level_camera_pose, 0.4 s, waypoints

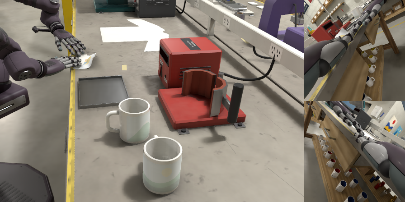R -365 548 1076, 9 90 43, 43 -43 80, 32, tips 61 118 83, 27 159 110, 4 171 116, -18 162 110, -41 137 95. L -380 535 1277, 21 92 -32, -61 38 69, 28, tips 61 -118 82, 27 -159 110, 4 -164 122, -18 -159 114, -41 -136 96. Camera 1366, 1 50 87, 100 -3 0
R409637519509590543543457580032t500500500i500500500m500500500r500500500l500500500 L405634569521592468439538569028t500500500i500500500m500500500r500500500l500500500

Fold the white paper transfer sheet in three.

R408638519508590542544459580032r499495505l500498503 L417626575521594474451533580031t501500500m501494495r500498497l500499499
